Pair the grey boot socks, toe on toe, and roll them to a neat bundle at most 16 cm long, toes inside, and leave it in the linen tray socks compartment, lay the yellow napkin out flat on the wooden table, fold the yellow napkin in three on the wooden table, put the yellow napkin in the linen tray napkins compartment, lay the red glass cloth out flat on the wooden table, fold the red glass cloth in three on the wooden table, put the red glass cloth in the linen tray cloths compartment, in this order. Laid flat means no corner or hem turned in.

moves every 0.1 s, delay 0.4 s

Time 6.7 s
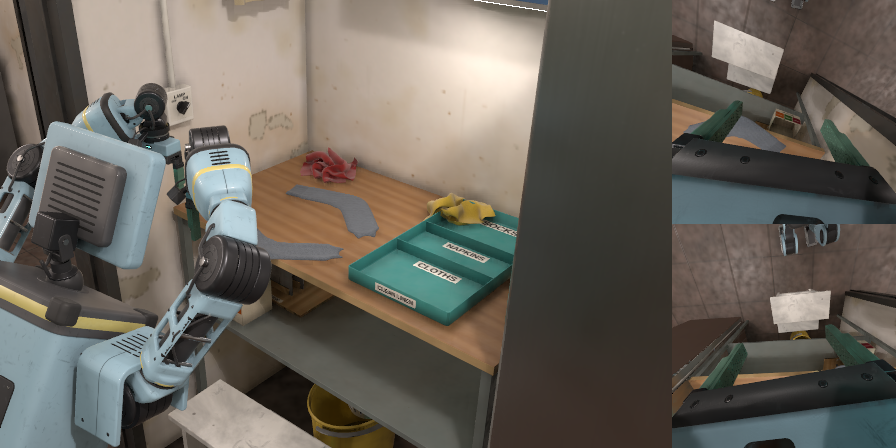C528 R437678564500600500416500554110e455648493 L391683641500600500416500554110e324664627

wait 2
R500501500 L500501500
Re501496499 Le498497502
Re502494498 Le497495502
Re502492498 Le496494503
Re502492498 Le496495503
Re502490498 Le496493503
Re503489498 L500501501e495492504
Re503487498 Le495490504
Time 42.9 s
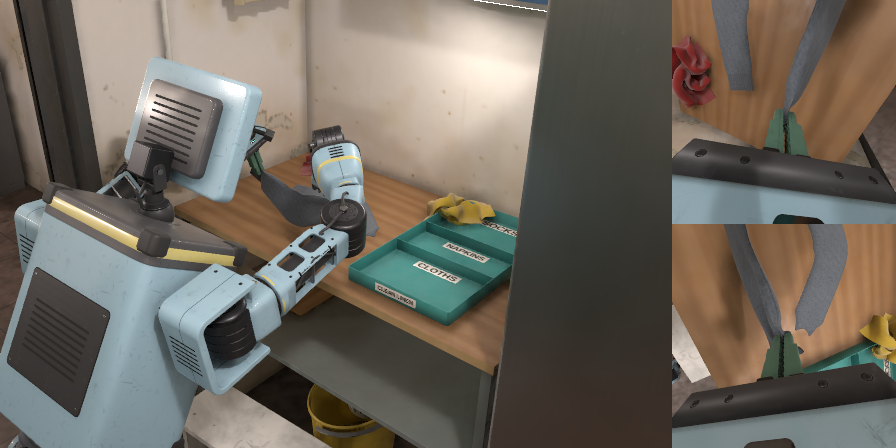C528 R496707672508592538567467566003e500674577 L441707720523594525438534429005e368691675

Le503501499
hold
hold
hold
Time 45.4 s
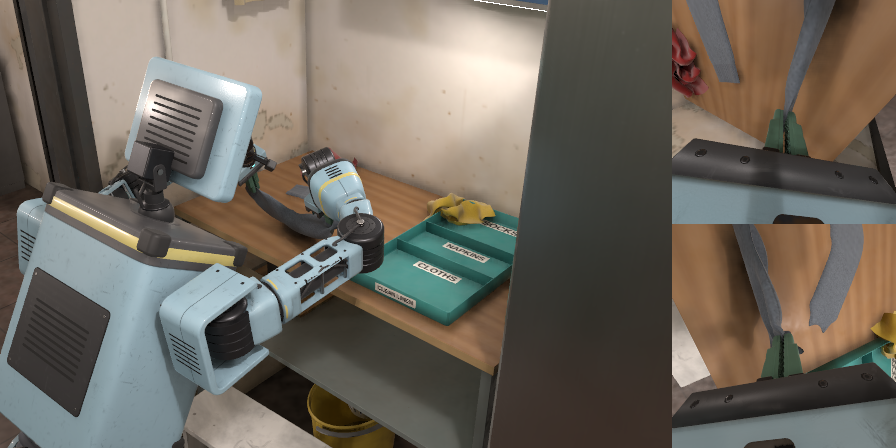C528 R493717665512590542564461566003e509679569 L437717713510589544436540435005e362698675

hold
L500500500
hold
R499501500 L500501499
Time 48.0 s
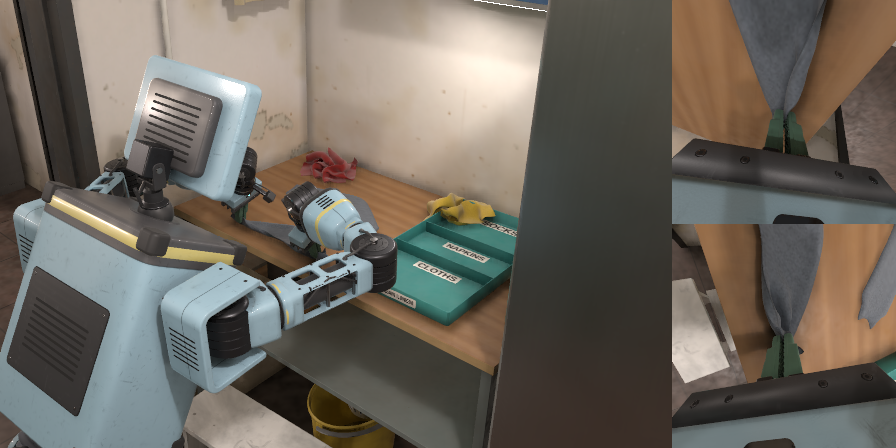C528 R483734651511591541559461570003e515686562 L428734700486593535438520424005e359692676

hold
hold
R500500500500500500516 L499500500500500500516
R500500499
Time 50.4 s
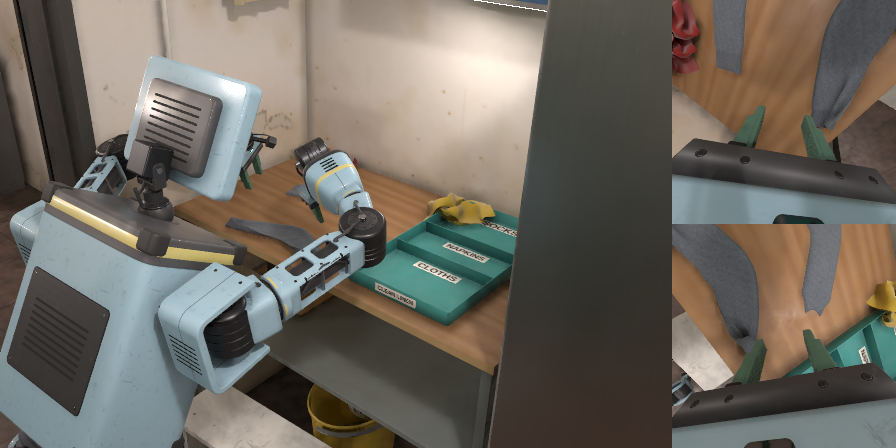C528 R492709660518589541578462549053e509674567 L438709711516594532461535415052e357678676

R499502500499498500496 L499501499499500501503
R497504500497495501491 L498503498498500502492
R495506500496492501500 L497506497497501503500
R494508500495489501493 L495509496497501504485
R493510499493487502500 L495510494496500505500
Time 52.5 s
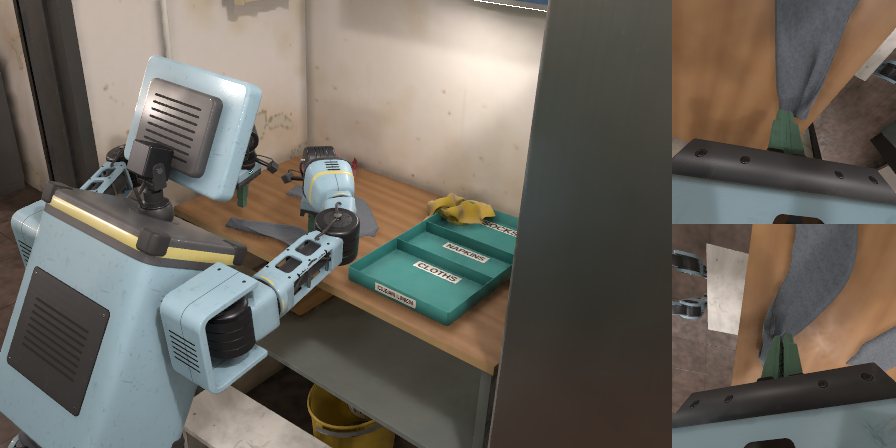C528 R480725660491599506524496597003e496681581 L429725703490599509454503411000e362683675

hold
R501502500 L500503500
R501506500 L500506500
R502510500 L500509501
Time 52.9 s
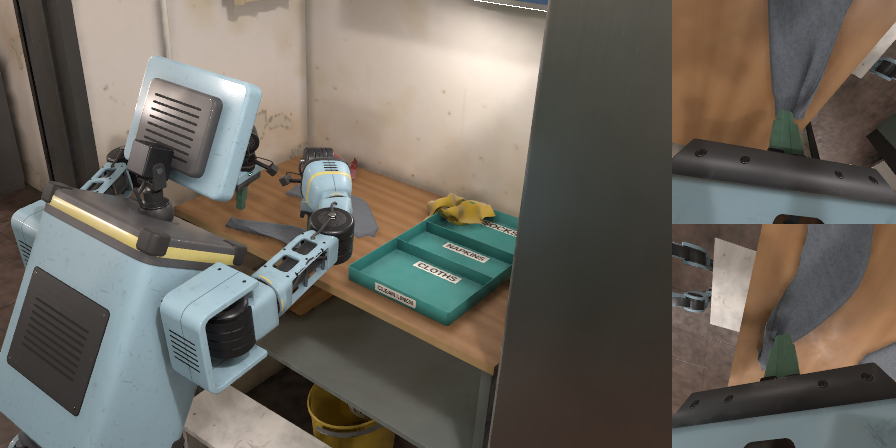C528 R479726660489599501517501599000e493682583 L428726702487599506454500411000e362683676

R502512500 L500511501
R502514500 L500514501
R502515500 L500515500
R502514500 L500515500
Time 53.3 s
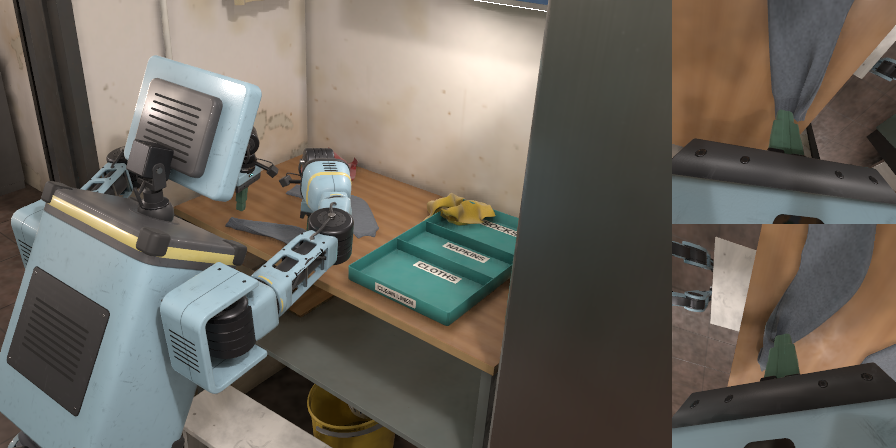C528 R479728660489599501517501599000e493683583 L428727702488599507454500411000e362684676

R502513500 L500513501
R501510500 L501510501
R501507500500500500514 L501507500500500500514
R501503499501500500512 L500504499500500500511
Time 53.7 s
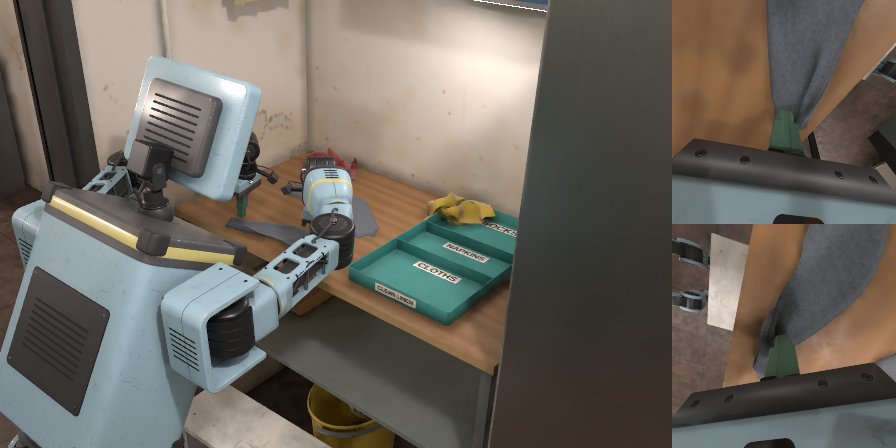C528 R480734660489599501517501599000e494686583 L428733702488599506454500411000e362687676

R500501498500500500521 L499502498500500500517
R500502497 L498502498
R500502497500500500519 L498502498500500501511
R500502497 L499502498
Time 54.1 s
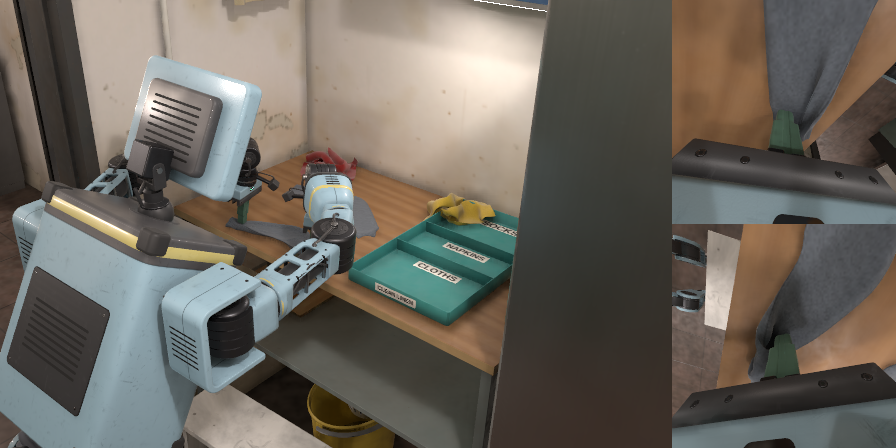C528 R480738660489599501517501599000e494688582 L429737702487599506454500411000e362689676

R500502497500500500511 L499502497500501500509
R500502497
R500501497500500500510 L498502498499500500509
R500502496 L498502498
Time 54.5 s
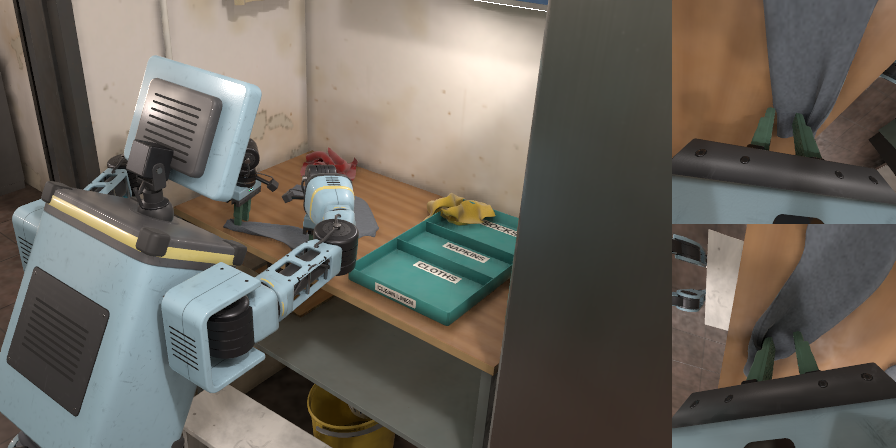C528 R480738658489599501517500599030e496688581 L428738702487599507454500411028e361689676

R500502496499500500510 L498502497500500501508
R499501496
R499501497500500500510 L499502498500500500509
R499501497 L498502498
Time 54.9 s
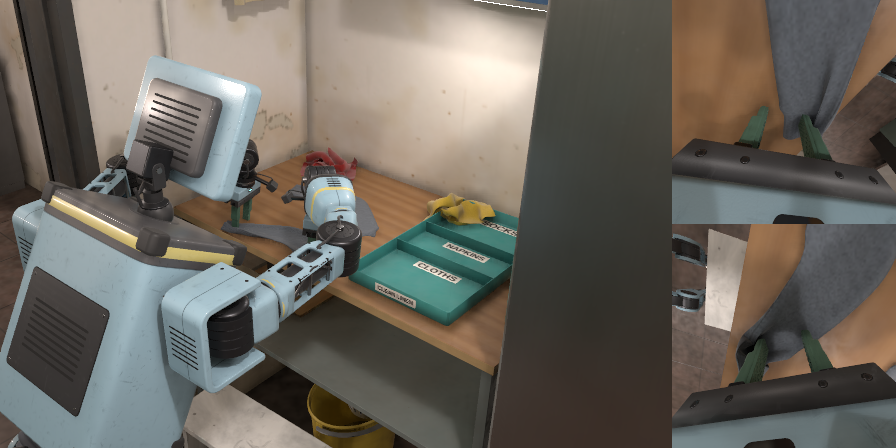C528 R480738657489599502517500599048e497688580 L428738701488599507454500411044e361689676

R500501497500500500510 L498502498500500500509
R500501497 L498502498
R500500497 L499501498
R500497498 L499498499
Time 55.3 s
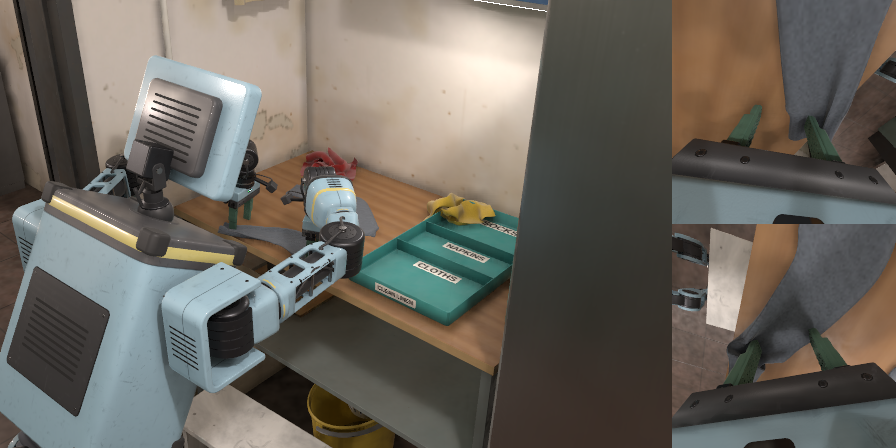C528 R480738656490599502516500599070e499689579 L427738700487599506454500411063e360689676

R500493499 L499493499
R500486500 L500486500
R500482501 L500482500
R500481501 L500481500
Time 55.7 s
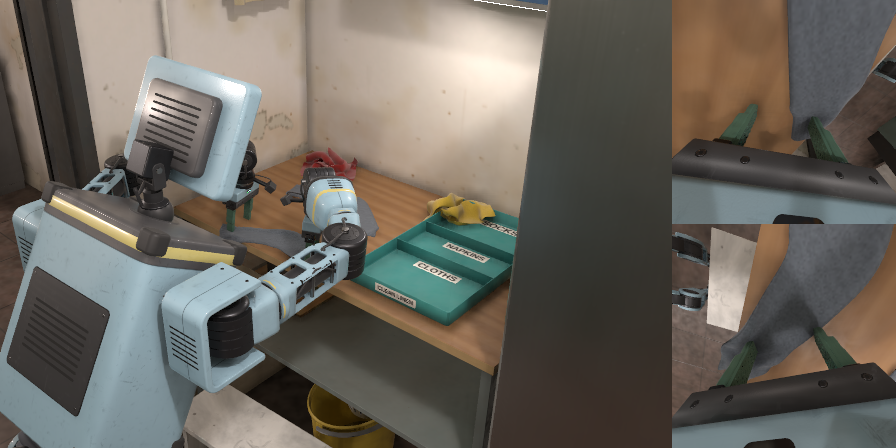C528 R480738654490599501516500599080e500689578 L427738699487599506454500411072e359689676

R500482500 L500482500e500487499
R500485500 L501485500
R500489500 L500489500
R500495500 L500495500
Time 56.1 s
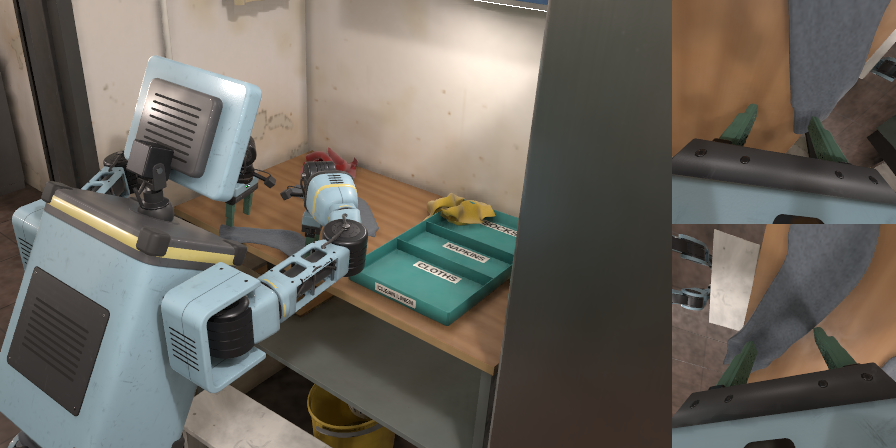C528 R480734654490599502517500599080e500686578 L427734699487599506454500411072e359687676

Le500495500
hold
hold
hold
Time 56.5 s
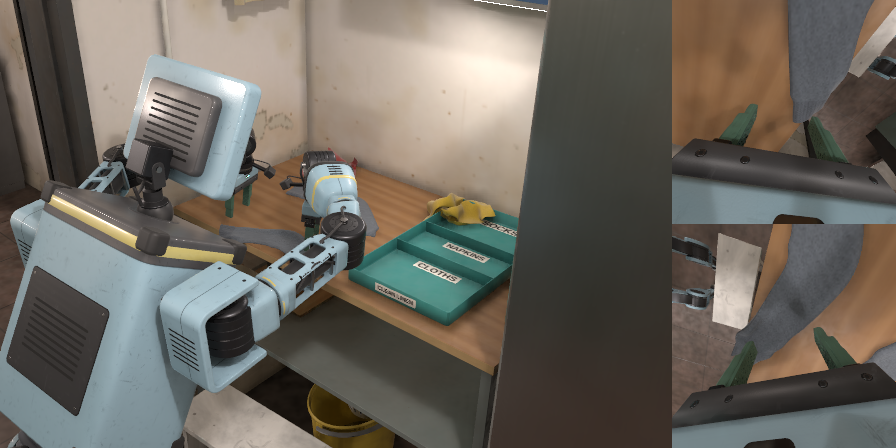C528 R480726654489599502517500599080e499682578 L427726699487599506454500411072e360683676

hold
R500502500
L500501500
hold
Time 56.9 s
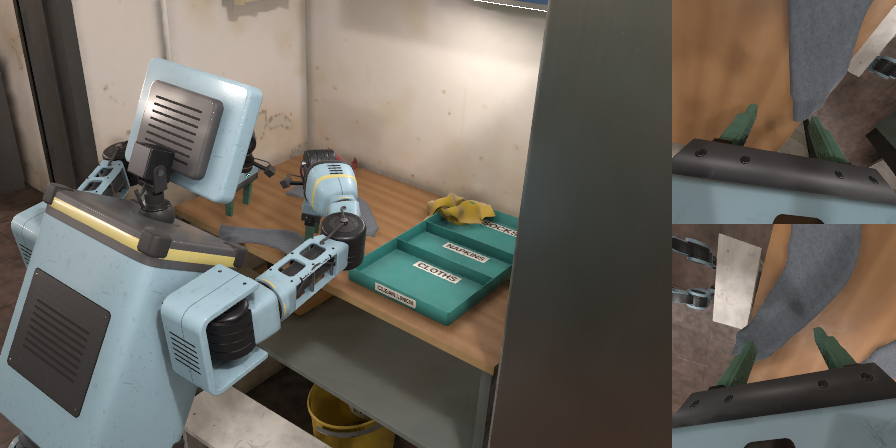C528 R480725654490599502516500599080e499683578 L427725699487599506454500411072e360681676

hold
hold
R500500498500502500490 L500501498500500500492
R500501496500503500471 L501501495500500500475
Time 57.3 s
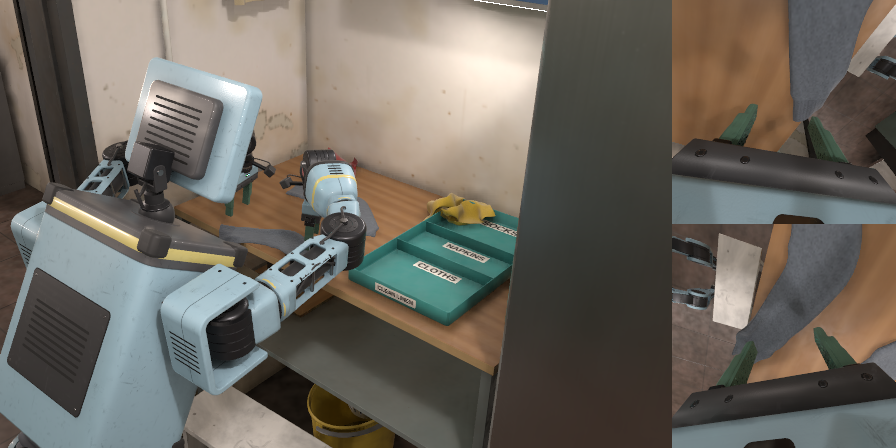C528 R480726654490599502516500599080e499683578 L427726699487599506454500411072e360681676

R499502494500504500500 L501502492500500501500
R498503493500505500466 L502503489501500501473
R499505491500507500500 L502505487501500501500
R499507490500509500473 L502508487501500502478
R499512491499511500500e509503491 L502513488501500502500
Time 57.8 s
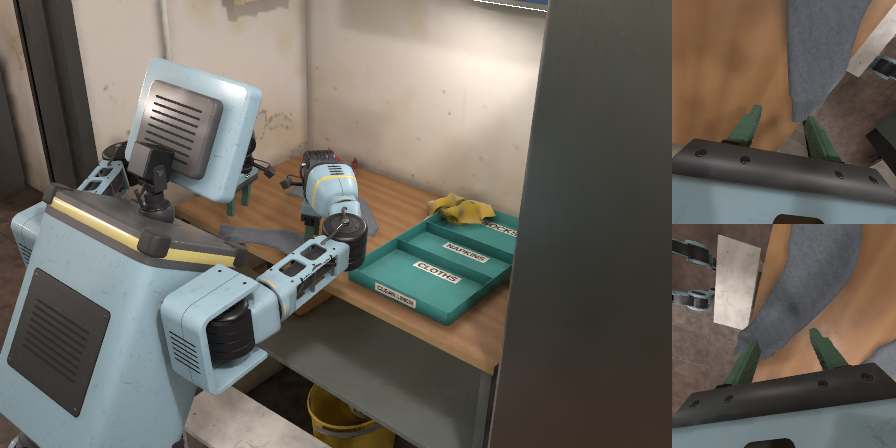C528 R480726653490599502519500598062e500683578 L427726698487599506454500411053e360682676

R500517492499512500500 L502516489501500502500
R500519495500508500500 L501518493
R500518498500504500500 L501518497500500501500
R500515499 L501514499
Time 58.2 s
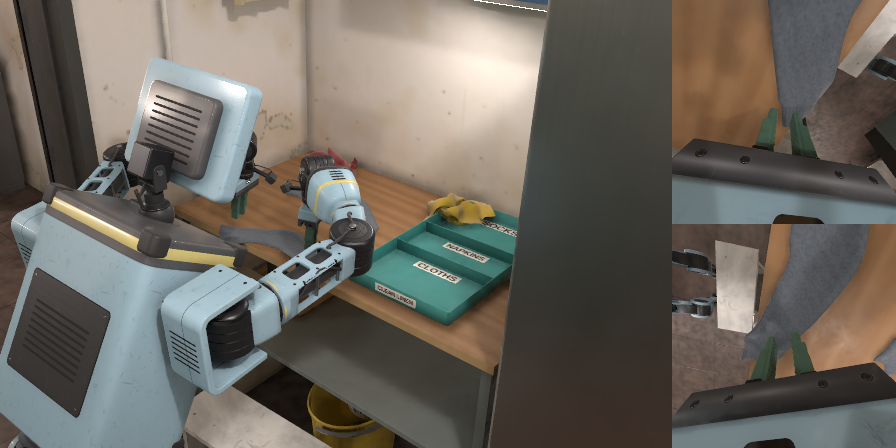C528 R479728650490599503529500596014e504685574 L428728693485599508454500411012e360682676

R501511500 L501510500
R501506502 L501505501
R502503503 L503503504
R504503505 L505503507500500500497
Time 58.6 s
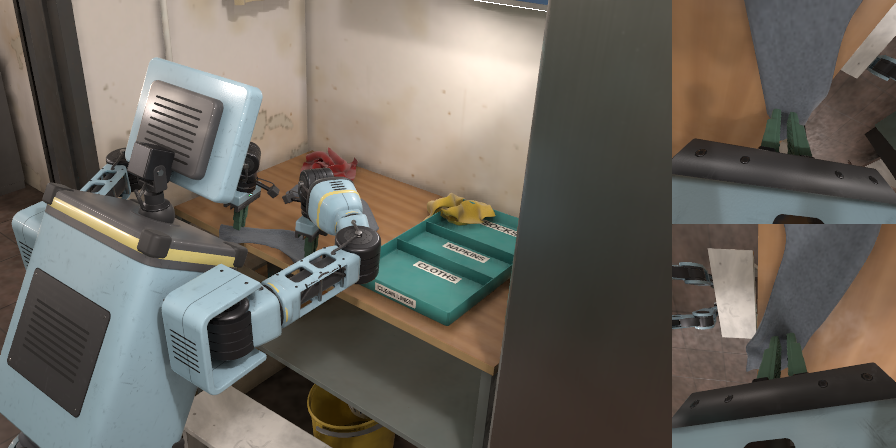C528 R479735647490599504540500592010e507688572 L428735689483598509454500411011e361686676

R505503507 L507503509500500500495
R506503508 L508503511
R506504508 L509503512
R506504508 L509504512
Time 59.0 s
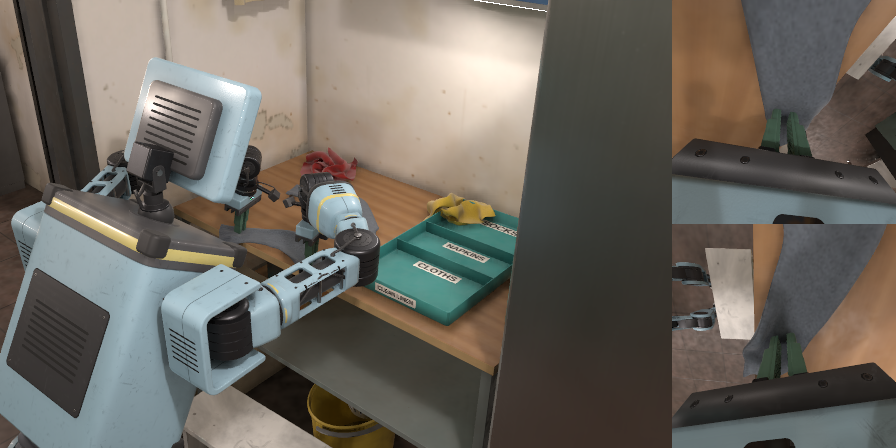C528 R479738648491599504541500591010e507689572 L429738690483598509454500411011e362687676

R506503509 L508504513
R507503509 L509503513500500500508
R507503509 L509503514
R506503508 L508503512
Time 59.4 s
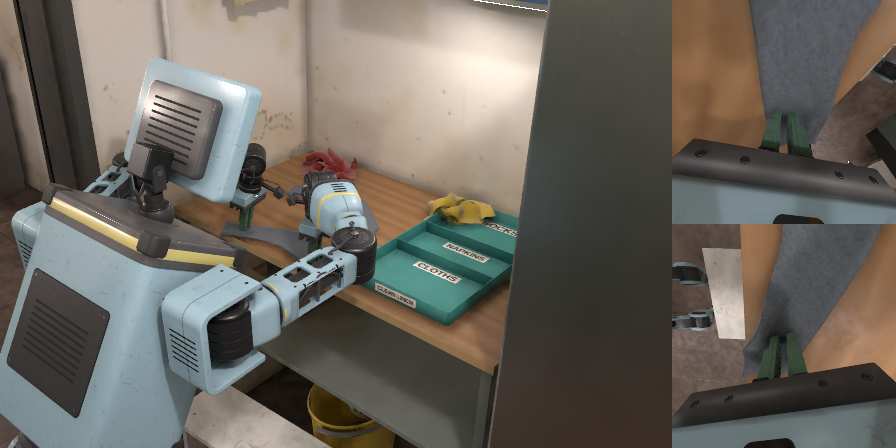C528 R481738651491599504541501591010e505689574 L432738694483598509454500411011e366687675

R505503507 L507503511
R504503506 L506503509
R504502505500500500503 L504502507500500500504
R502497504 L502497505
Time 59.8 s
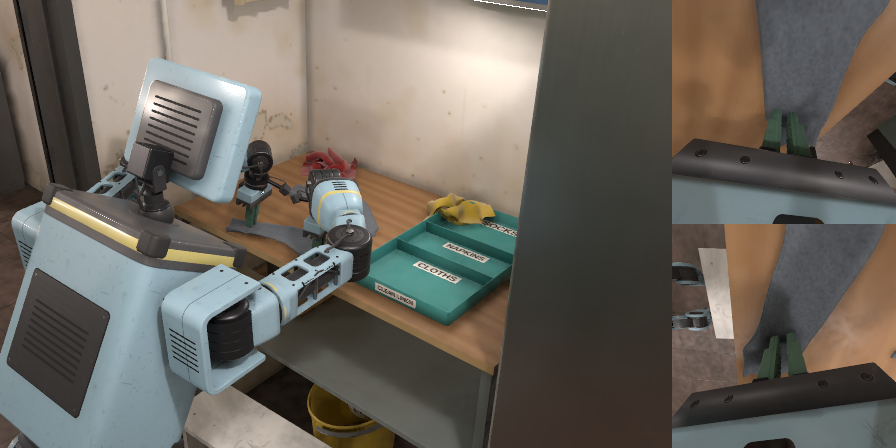C528 R484738654491599503541501591010e502688576 L436738699483598508454500411009e371687674

R501489502500500500507 L501489503500501500507
R501478502 L501479503
R501471502501500500507 L501472503501500499507
R502471502505504498500 L502471504503498496500
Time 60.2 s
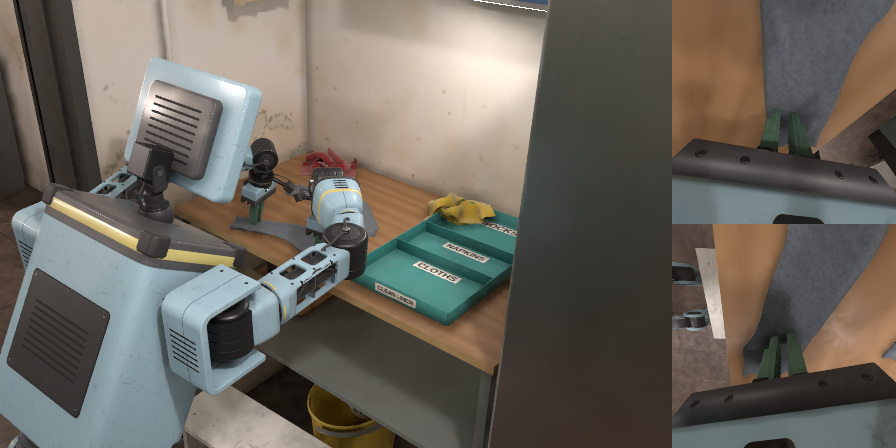C528 R486738656490599503541501591012e500688578 L438737702483598508454500411013e374687673

R504473502508509496507 L502474505505498493506
R504475503509511496500 L502475507506498492500
R504476504510511496506 L501477508506497491506
R506479504510511496500 L502479509505497490500
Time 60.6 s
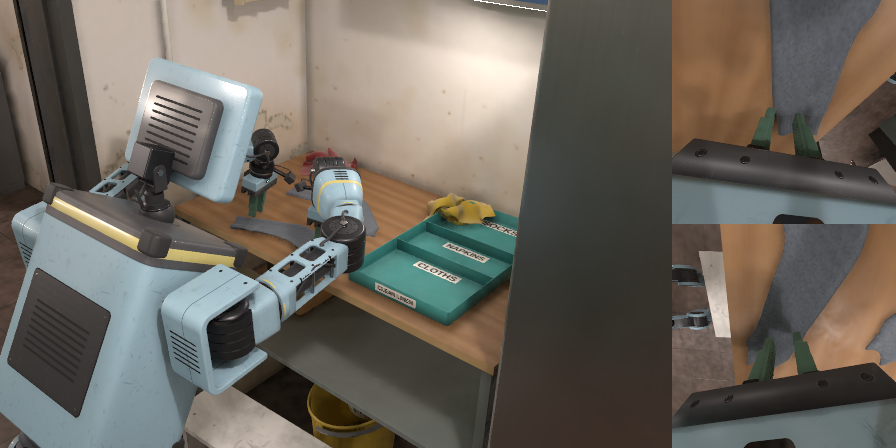C528 R486730657490599504541500591026e499684579 L438730704484598509454500411027e375683672

R507481505510511496506 L502481509505497491506
R507484505511512495500 L503483510506497491500
R508487505511512495503 L503485510506498491504
R508490505509510496500 L502490511506498492500
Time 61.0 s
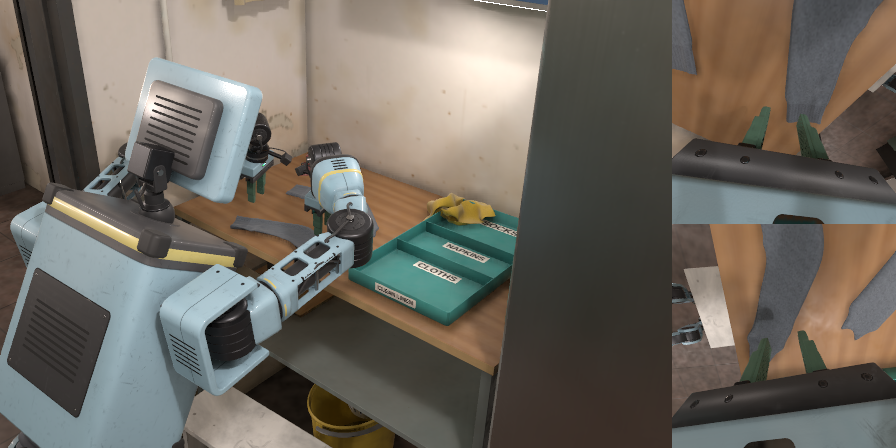C528 R488718658498598518554486583039e504678574 L439718707495598517458513410039e370678673

R507494505508509496500 L503494510505498492500
R506497504506507497500 L502497509504498494500
R505498503505505498500 L502499506502499496500
L501500503501499498500
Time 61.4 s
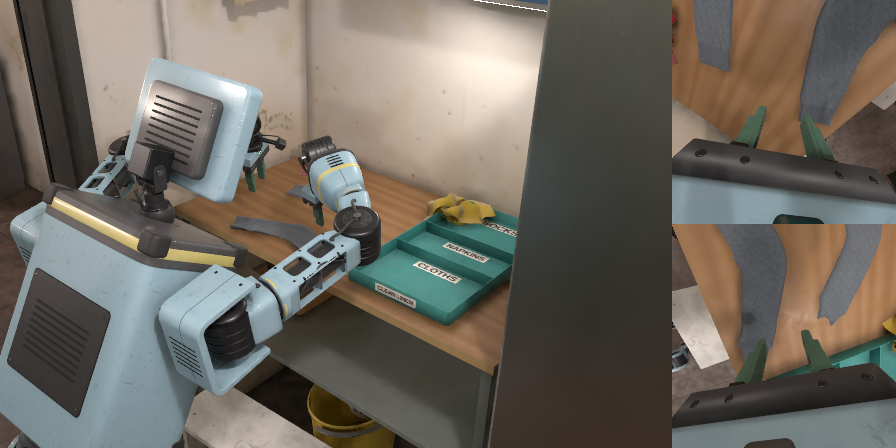C528 R491711660509594533566469569048e507675570 L440711711507597525464526410049e365676674

R501500500501501500505 L500500501501500499504
R500500500500500500500
R500501500500500500497 L500501500500500500500
L500501500500500500497
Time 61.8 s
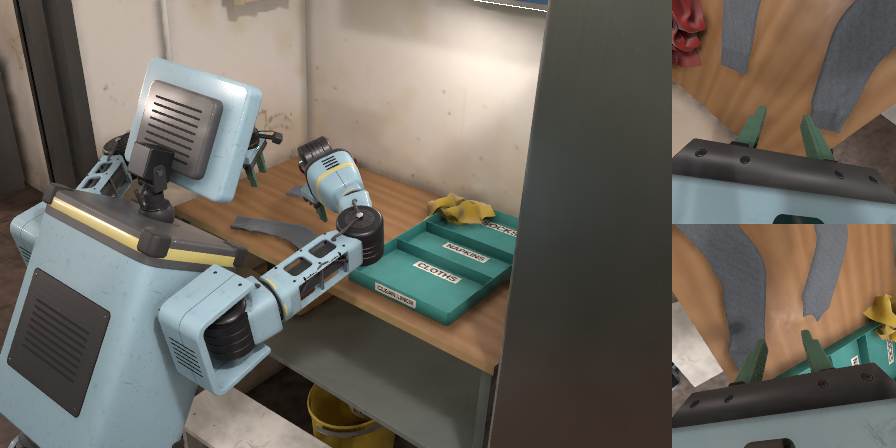C528 R493709662517590540571461559048e509674568 L441709714515594531469534411049e362677675

R500500500
hold
hold
hold
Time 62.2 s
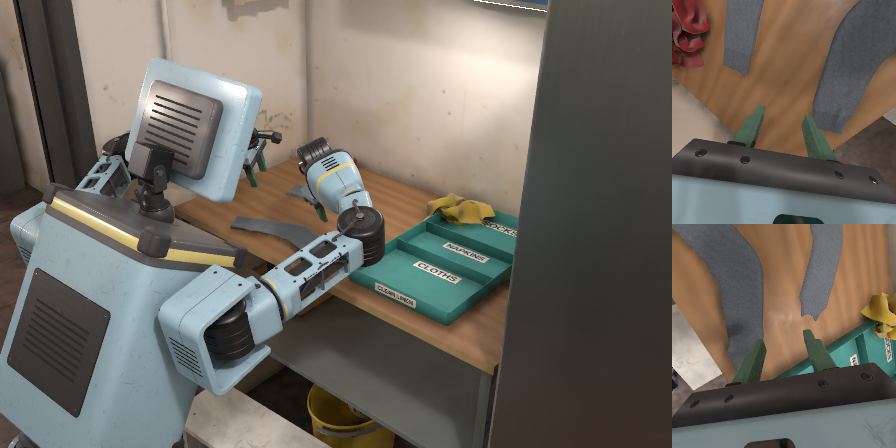C528 R494709662518589542572459557053e509674568 L441709715516593532470535412053e361677675

hold
hold
L501499500
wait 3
R501501501500502501500 L501501502500498498500
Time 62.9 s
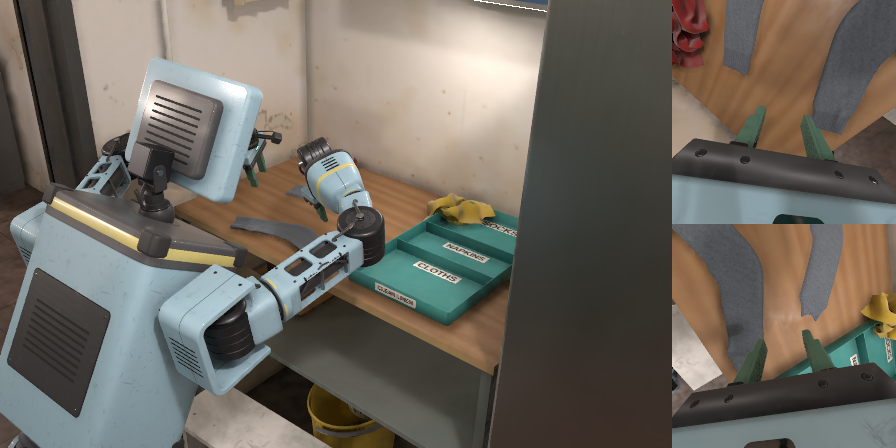C528 R494709662518589542572459557050e509674568 L441709715516593532470535412050e361677675

R503502503501504502503 L503503504499495497503
R504504505503506502500 L504505507499492495500
R505505506504508503494 L506505509500491493494
R505506507504510504500 L507506510500489491500
R505507508505511505500 L507506511500488490500
